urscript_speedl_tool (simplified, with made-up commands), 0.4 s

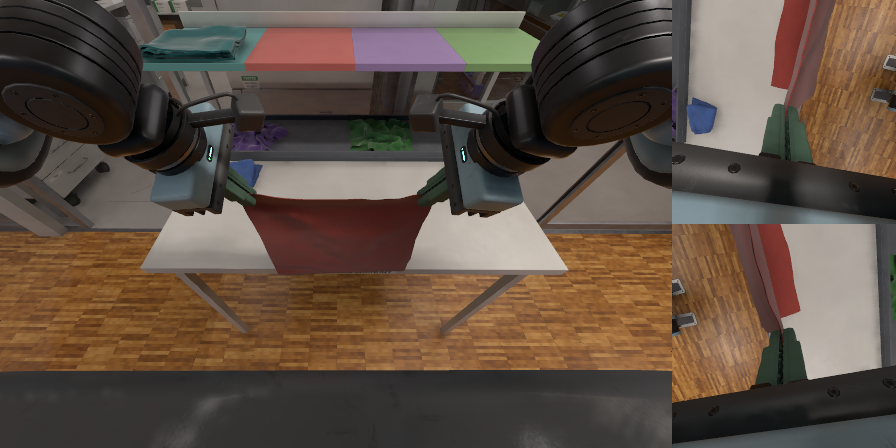R 135 252 252, -20 91 36, 1 -37 93, 2. L -133 252 253, 21 91 35, -1 36 -93, 2. Base. Head 0 52. Camera 1343, 0 78 62, 100 0 0

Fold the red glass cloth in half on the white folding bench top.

right: speedl(in_tool([-0.014, 0.070, 0.072, -0.03, 0.00, -0.01]), a=5)
right: rq_move(255)
left: speedl(in_tool([-0.016, -0.073, 0.072, 0.05, 0.00, 0.01]), a=5)
left: rq_move(255)
set_base([0.000, 0.000, 0.000])
set_head([0.00, 0.00])
